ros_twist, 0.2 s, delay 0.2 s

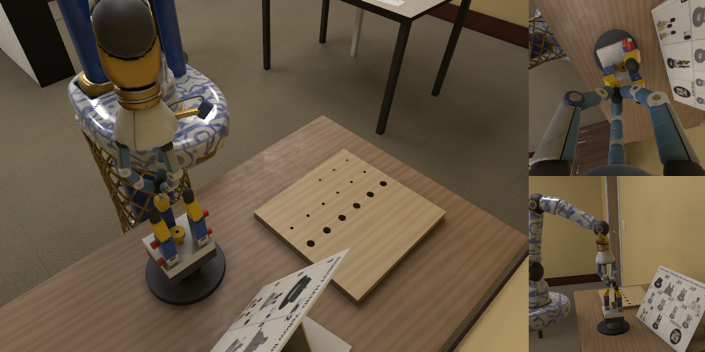R 416 -161 242, 5 -8 -100, 67 -74 9, 12, tips 0 -13 146, 12 7 146, -12 7 146. Base. Camera 873 -322 704, -54 45 -71, 66 75 -2

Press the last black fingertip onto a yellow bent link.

twist: {linear: {x: 0.001, y: 0.004, z: -0.023}, angular: {x: 0.04, y: 0.02, z: 0.00}}
gripper: {position: 0.000}
thumb: {thumb_x: 0.000, thumb_y: 0.000, thumb_z: 0.000}
index: {index_x: 0.000, index_y: 0.000, index_z: 0.000}
middle: {middle_x: 0.000, middle_y: 0.000, middle_z: 0.000}
cmd_vel: {linear: {x: 0.000, y: 0.000}, angular: {z: 0.00}}
